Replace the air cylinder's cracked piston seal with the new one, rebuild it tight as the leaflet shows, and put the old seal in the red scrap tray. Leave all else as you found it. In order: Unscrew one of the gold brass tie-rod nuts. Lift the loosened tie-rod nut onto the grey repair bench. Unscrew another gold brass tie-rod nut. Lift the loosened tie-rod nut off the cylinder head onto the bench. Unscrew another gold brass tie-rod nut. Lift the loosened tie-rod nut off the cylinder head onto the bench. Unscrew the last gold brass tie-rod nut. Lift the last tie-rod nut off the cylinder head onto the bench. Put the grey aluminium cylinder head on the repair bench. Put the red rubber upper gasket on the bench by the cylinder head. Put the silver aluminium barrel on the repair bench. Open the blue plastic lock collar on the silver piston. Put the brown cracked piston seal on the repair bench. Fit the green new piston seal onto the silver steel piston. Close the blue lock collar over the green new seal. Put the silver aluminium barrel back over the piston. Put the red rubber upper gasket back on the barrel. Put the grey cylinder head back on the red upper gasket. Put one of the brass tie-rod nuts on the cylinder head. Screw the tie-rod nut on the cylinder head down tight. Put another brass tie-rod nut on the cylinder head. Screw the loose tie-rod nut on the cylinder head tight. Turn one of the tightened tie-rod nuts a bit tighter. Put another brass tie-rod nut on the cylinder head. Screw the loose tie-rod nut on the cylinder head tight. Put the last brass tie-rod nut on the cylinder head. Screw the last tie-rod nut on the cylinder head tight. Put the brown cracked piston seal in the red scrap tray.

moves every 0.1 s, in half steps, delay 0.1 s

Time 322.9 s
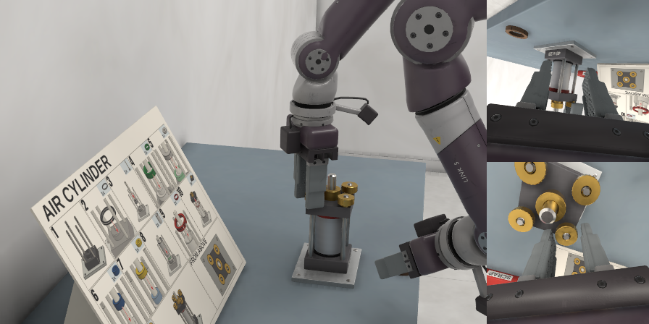C520 R525624546499600501542501409035e577519549 L555637518457558569415501447042e555541486

R508498503500394500465
R506498503500474500500
R503498503500566500500
R501498504501614501500
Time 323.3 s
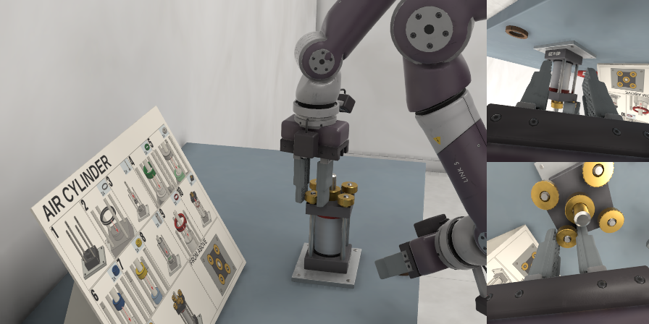C520 R526624546499600500588501452025e577518549 L555637518457558569415501447042e555541486

R501498504501624501500
R503498503500624500500
R503500503500616500500
R503500500500576500500
